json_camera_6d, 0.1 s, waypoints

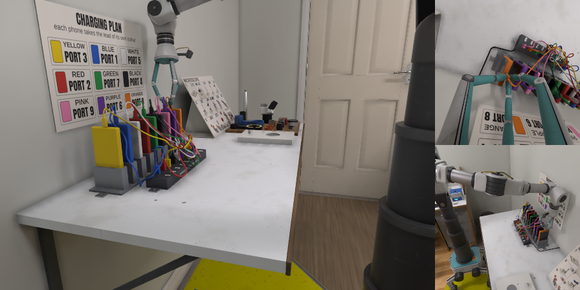R -171 -147 1005, 5 100 8, -40 9 -91, 0, tips 0 -8 195, 3 5 199, -3 5 198. Base. Camera 286, -2 -97 -25
{"arm": {"position": [-0.171, -0.147, 1.005], "rotation": [0.915, -0.016, -0.403, -0.400, 0.089, -0.912], "gripper": 0.000, "thumb": [0.000, -0.008, 0.195], "index": [0.003, 0.005, 0.199], "middle": [-0.003, 0.005, 0.198]}, "base": [0.000, 0.000, 0.000]}

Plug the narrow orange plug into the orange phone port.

{"arm": {"position": [-0.169, -0.143, 1.008], "rotation": [0.913, -0.017, -0.408, -0.404, 0.095, -0.910], "gripper": 0.066, "thumb": [0.000, 0.024, 0.180], "index": [-0.041, -0.024, 0.167], "middle": [0.040, -0.024, 0.167]}, "base": [0.000, 0.000, 0.000]}
